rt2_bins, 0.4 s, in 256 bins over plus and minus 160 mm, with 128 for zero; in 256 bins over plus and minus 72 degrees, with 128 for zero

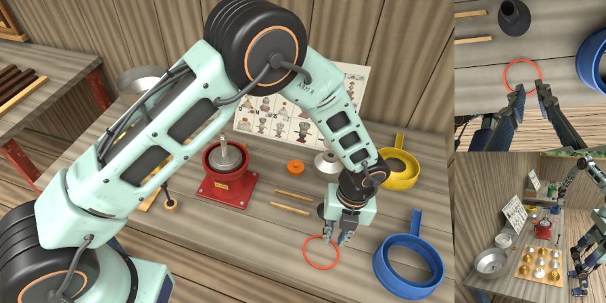R 327 -418 80, 0 1 -100, 0 -100 -1, 22. Base. Camera -82 -286 815, 65 20 -73, 22 -97 -7

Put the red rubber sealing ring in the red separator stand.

0 128 111 110 128 128 128 215 128 128 128
